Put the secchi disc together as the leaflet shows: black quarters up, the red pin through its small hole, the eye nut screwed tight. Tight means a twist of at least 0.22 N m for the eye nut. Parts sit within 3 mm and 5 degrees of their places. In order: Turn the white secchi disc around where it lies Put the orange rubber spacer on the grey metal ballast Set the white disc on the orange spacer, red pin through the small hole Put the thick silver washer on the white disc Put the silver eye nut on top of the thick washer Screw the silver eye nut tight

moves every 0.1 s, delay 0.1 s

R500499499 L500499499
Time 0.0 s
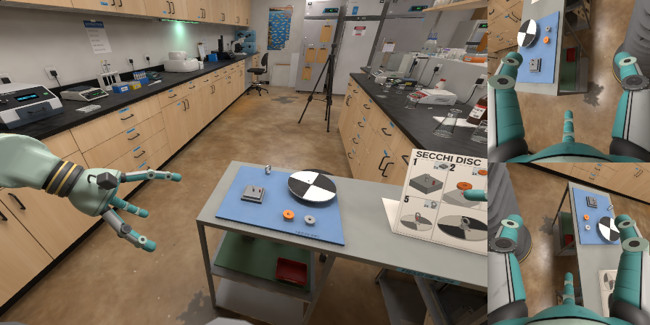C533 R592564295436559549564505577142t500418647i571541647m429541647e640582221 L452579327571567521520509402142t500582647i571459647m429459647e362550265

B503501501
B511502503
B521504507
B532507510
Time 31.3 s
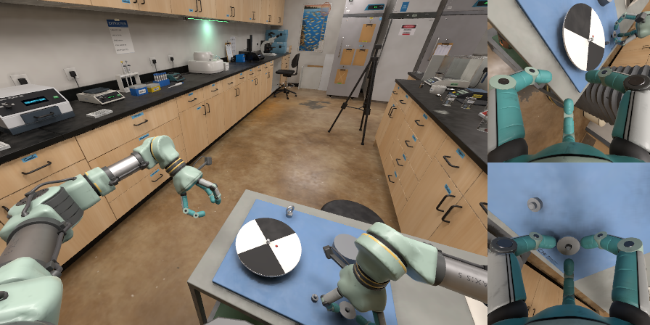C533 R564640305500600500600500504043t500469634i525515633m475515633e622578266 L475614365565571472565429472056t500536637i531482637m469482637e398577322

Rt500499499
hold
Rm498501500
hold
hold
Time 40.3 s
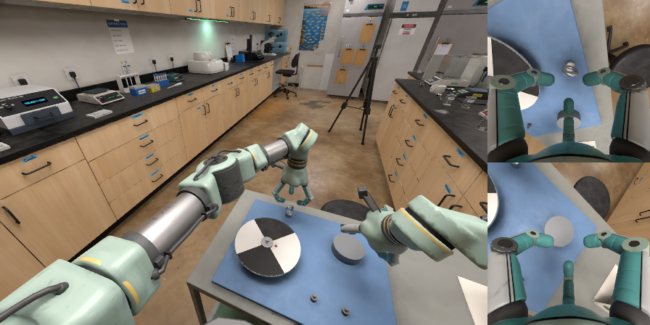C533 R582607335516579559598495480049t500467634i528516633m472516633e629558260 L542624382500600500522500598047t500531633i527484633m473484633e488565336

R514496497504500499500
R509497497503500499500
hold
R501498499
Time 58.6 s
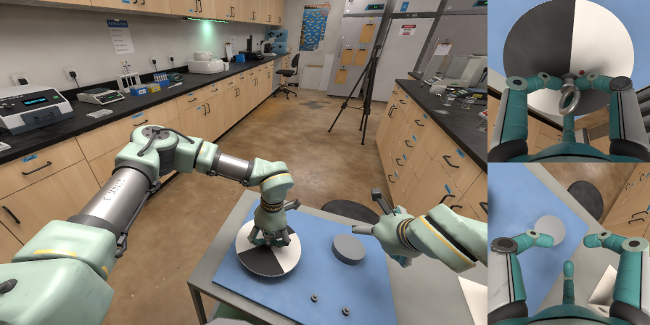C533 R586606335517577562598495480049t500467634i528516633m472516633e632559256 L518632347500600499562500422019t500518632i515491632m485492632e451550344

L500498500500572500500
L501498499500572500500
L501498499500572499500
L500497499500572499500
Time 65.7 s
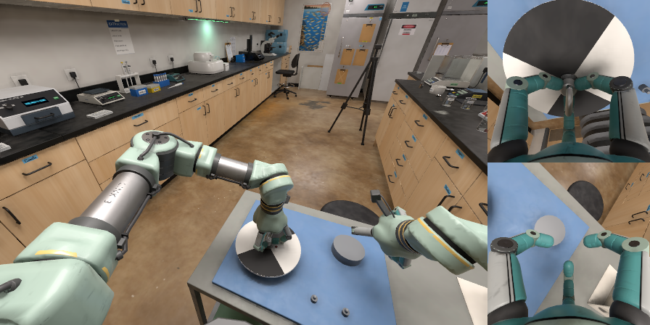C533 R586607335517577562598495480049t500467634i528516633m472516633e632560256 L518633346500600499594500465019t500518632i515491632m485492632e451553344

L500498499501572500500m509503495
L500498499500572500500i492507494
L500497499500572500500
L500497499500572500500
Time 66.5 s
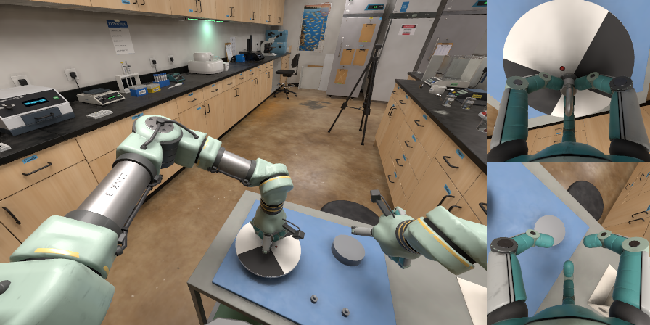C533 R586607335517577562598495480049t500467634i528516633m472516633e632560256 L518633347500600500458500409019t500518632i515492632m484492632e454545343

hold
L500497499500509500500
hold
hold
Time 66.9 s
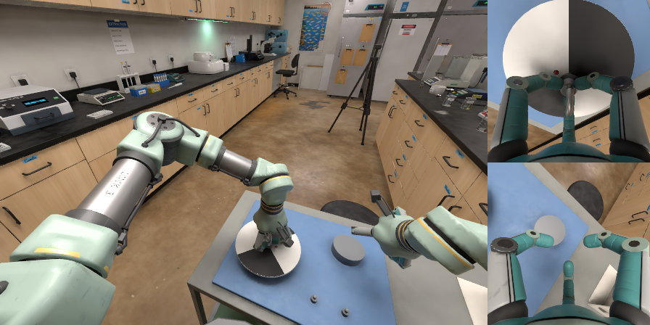C533 R586607335517577562598495480049t500467634i528516633m472516633e632560256 L518633347500600500438500421019t500518632i515492632m485492632e455544343

hold
L500497499500499500500t500497498i495503497m505501497
L500497499500494500500t500499500i499500500m501500500
L500498499500475500500t500502500i501499500m499499500
L499498499500454500500t500503500i502499500m498499500
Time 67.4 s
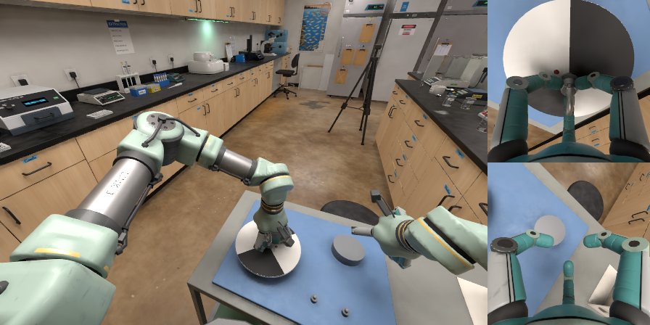C533 R586607335517577562598495480049t500467634i528516633m472516633e632560256 L518633347500600500445500417022t500519633i516491633m484491632e455544343

L499499499500438500500i502499499m498499499
L499499499500431500500
L499500498500429500500
L499499499500428500500
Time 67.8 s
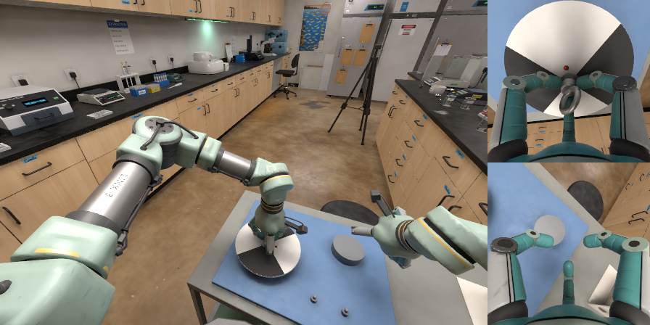C533 R586607335517577562598495480049t500467634i528516633m472516633e632560256 L518633347500600500516500401026t500522632i518490632m482490632e453547343

L499499499500428500500
L499499499500428500500
L499498499500429500500i501500500
L499499499500429501500
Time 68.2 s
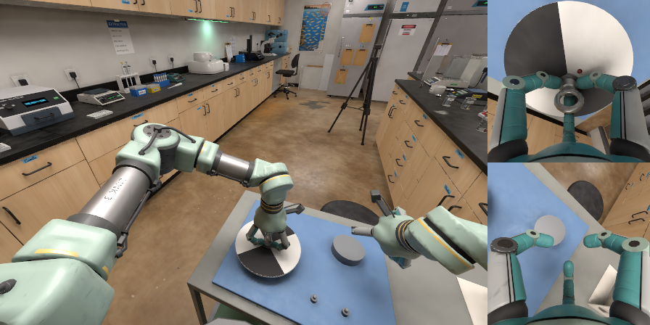C533 R586607335517577562598495480049t500467634i528516633m472516633e632560256 L518633347500600499584499446026t500522632i518490632m482490632e451551344

L499499499500429501500i501499500e497517501
L499499499500428500500m500499501
L499499499501428500500
L499499499501428500500
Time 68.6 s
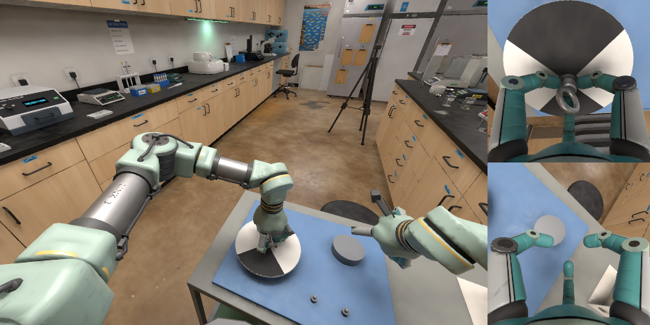C533 R586607335517577562598495480049t500467634i528516633m472516633e632560256 L518633347500600500597500525027t500522632i519489632m481489632e450557344

L500499499500429500500
L500499499500429500500
L499499499500429500500
L499499499500429500500
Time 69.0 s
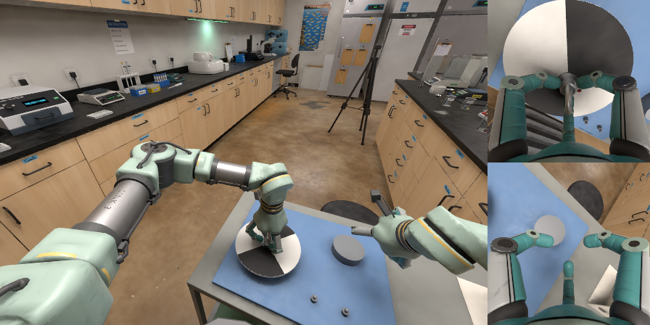C533 R586607335517577562598495480049t500467634i528516633m472516633e632560256 L518633347500600500537500593028t500522632i519489632m481489633e449562344

L499499499500429500500
L499498499500428500500
L499498499500428500500
L499499499500428500500
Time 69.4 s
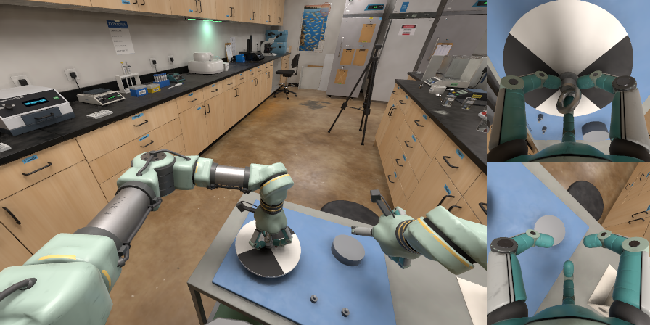C533 R586607335517577562598495480049t500467634i528516633m472516633e632560256 L518633347500600500457500590028t500522632i519489632m481489633e448568343

L500499499500429500500
L500499499500429500500
L500499499500429500500
L499499499500432500500
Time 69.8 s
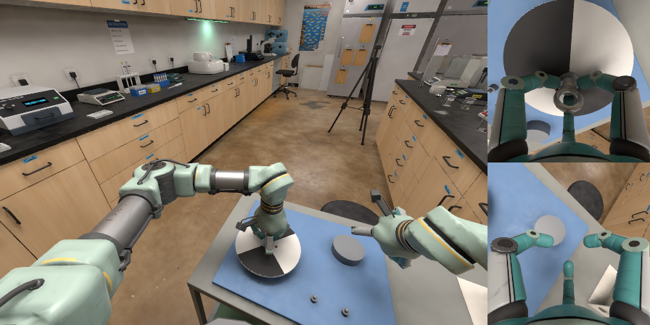C533 R586607335517577562598495480049t500467634i528516633m472516633e632560256 L518633347500600500408500539028t500522632i519489632m481489633e448574342

L499499499500451500500
hold
hold
L500499499500498500500
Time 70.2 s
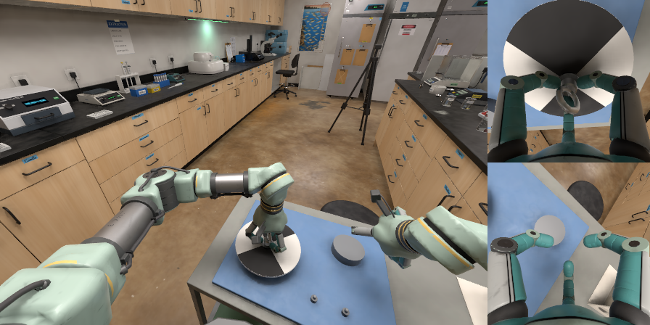C533 R586607335517577562598495480049t500467634i528516633m472516633e632560256 L518633347500600500400500497028t500522632i519489632m481489633e448578341

hold
hold
L499498499500501500500t500495500i496502500m504503500
L499498499500504500500
L499498499500512500500m504503500
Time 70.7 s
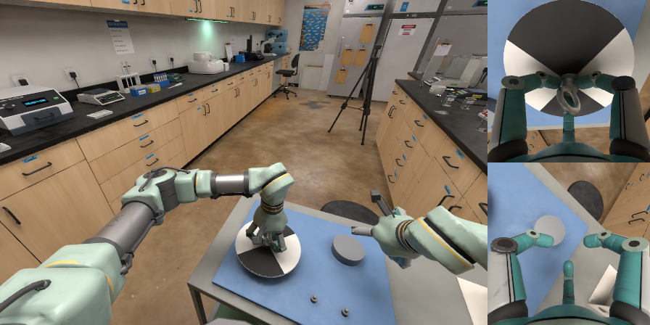C533 R586607335517577562598495480049t500467634i528516633m472516633e632560256 L518633347500600500400500498023t500519633i517490632m483490633e448578341

L500499499500523500500t500499499i498501499m503502498
L500499499500541500500t500494496i492505494m510505493
L500499499500556500500t500489492i486509489m515508488
L499498499500566500500m514507490
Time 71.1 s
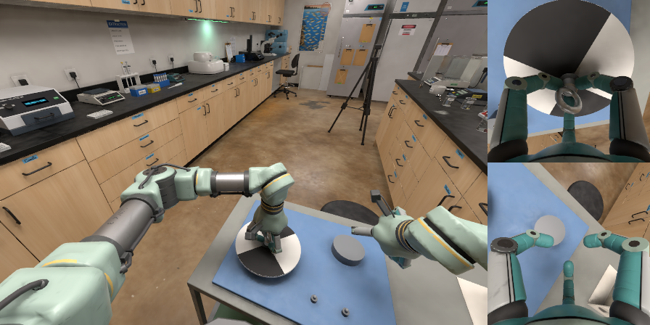C533 R586607335517577562598495480049t500467634i528516633m472516633e632560256 L518633346500600500407500537019t500518632i515490631m485492632e448574342

L499497499500570499500t500491494i489508492m513506491
L499497499500571499500m512506492
L499497500500571500500i490508493
L499497500501571500500t500492495m511505493
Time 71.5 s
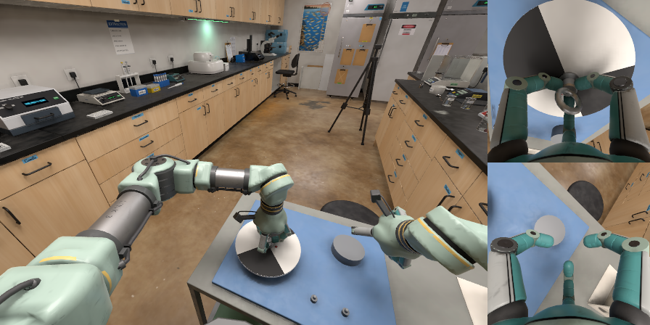C533 R586607335517577562598495480049t500467634i528516633m472516633e632560256 L518633346500600500463500593019t500518632i515490631m485492632e448568343

L499497500501571500500i491508493
L499497500500572499500t500493495
L500497500500572500500m510505493
L500498500500572500500i492507494
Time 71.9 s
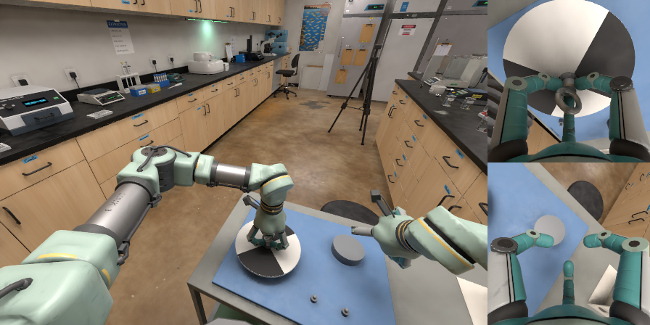C533 R586607335517577562598495480049t500467634i528516633m472516633e632560256 L518633346500600500543500590019t500518632i515490631m485492632e449562344

L500497500500571500500
L500497500500571499500
L500497500500571499500i492508494m510505494
L500497500500572499500t500494496
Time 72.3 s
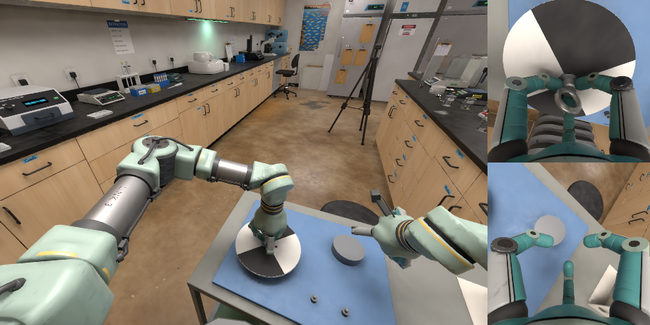C533 R586607335517577562598495480049t500467634i528516633m472516633e632560256 L518633347500600500598500519019t500518632i515490631m485492632e450556344

L500497499500572499500m510504494
L500498499500572499500
L500498499500572500500
L500497499500572500500
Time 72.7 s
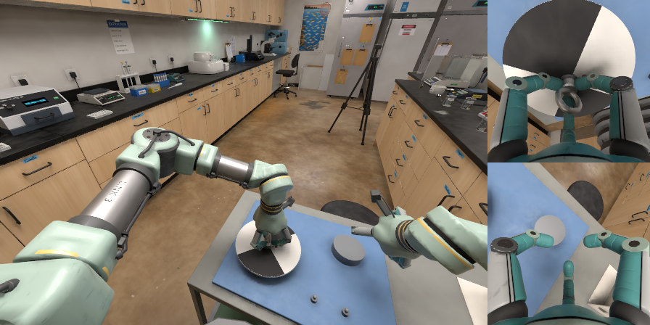C533 R586607335517577562598495480049t500467634i528516633m472516633e632560256 L518633347500600500586500449019t500518632i515491631m485492632e452551344

L500497499500572500500
L500498499500571500500
L500497499500571500500
L500497499500571500500
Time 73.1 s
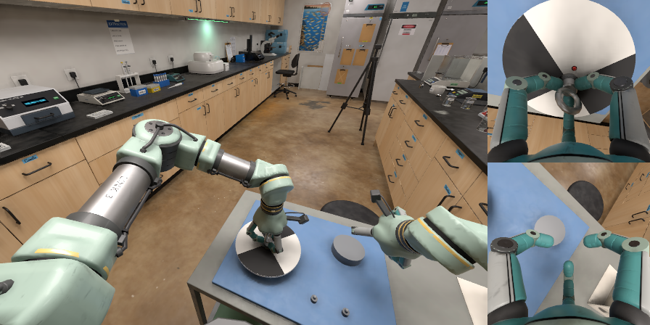C533 R586607335517577562598495480049t500467634i528516633m472516633e632560256 L518633347500600500520500402019t500518632i515491631m485492632e453547343

L500498499499572500500
L500498499499572500500
L500498498500568500500i493508495m509504494
L500497498500549500500
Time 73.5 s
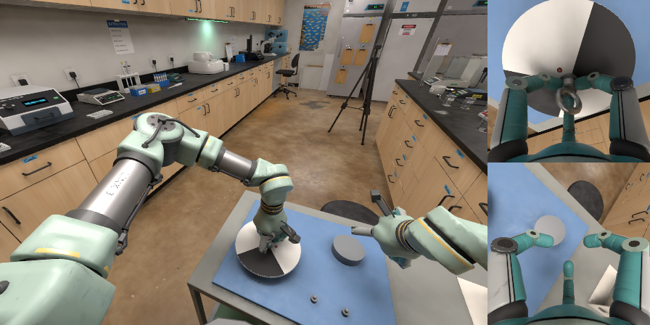C533 R586607335517577562598495480049t500467634i528516633m472516633e632559256 L518633347500600500442500419019t500518632i515491631m485492632e455544343

hold
hold
L499497498500502500500
hold
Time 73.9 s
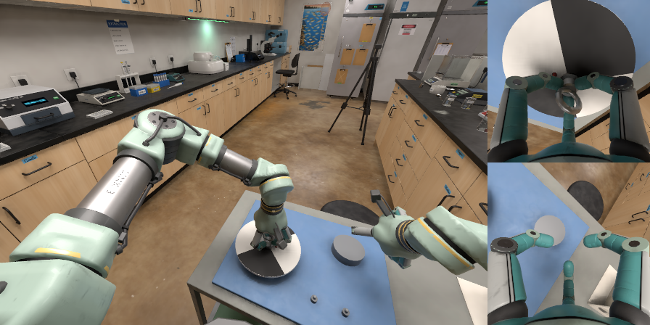C533 R586607335517577562598495480049t500467634i528516633m472516633e632559256 L518633346500600500425500434019t500518632i515492632m485492632e455543343

hold
L499498498500498500500t500496497i496504497m505502497
L499498498500494500500t500501500i499500500m501500500
L499498498500475500500t500502500i501499500m499499500
L499498498500454500500t500503500i503499500m498499500
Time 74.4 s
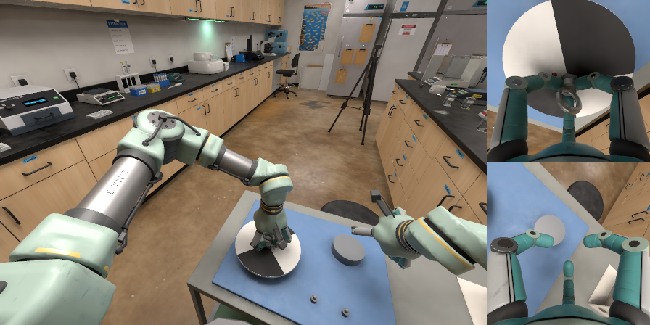C533 R586607335517577562598495480049t500467634i528516633m472516633e632559256 L518633347500600500427500431021t500519632i516491632m485491632e455543343

L499498499500437500500m498499499
L499499499500430500500
L500499500500429500500
L499499499500429500500m500501500
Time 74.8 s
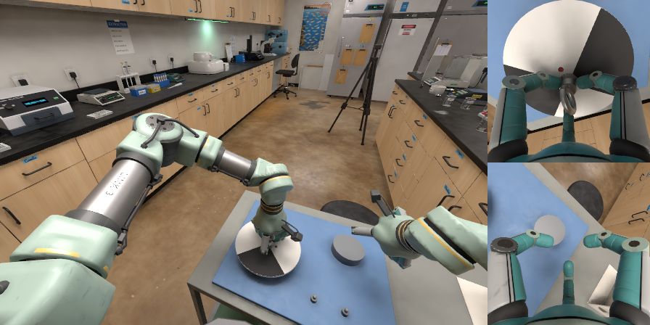C533 R586607335517577562598495480049t500467634i528516633m472516633e632560256 L518633347500600500499500400026t500522632i518490632m482489632e454546343

L499499500500429500500
L499499499500428500500e496516501
L499499499500428500500
L499499499500428500500
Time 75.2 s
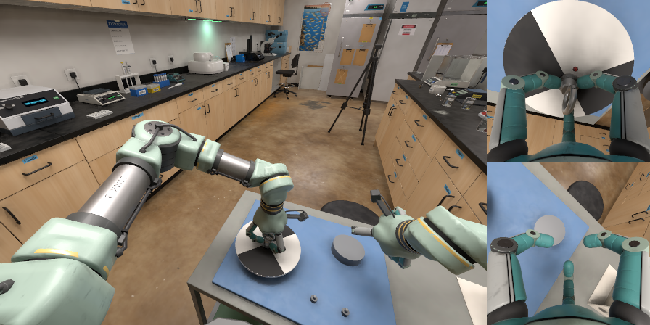C533 R586607335517577562598495480049t500467634i528516633m472516633e632559256 L518632347500600500573500431026t500522632i519490632m482490632e452550344

L499498499500429500500
L500498499500429500500
L500499499500429500500
L499499499500428500500
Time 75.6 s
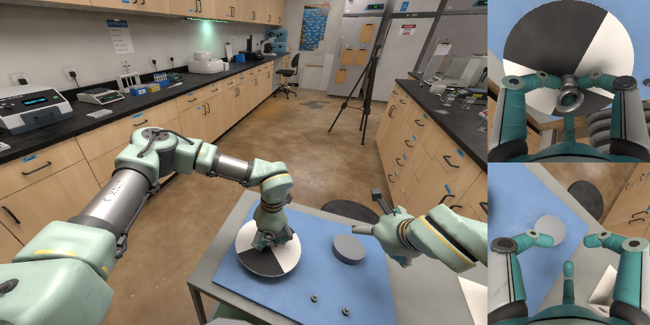C533 R586606335517577562598495480049t500467634i528516633m472516633e632559256 L518632347500600500600500507026t500522632i519490632m482490632e450554344

L499499499500428500500
L499499499500428501500
L500499499500429501500
L500499499500429500500m499499500
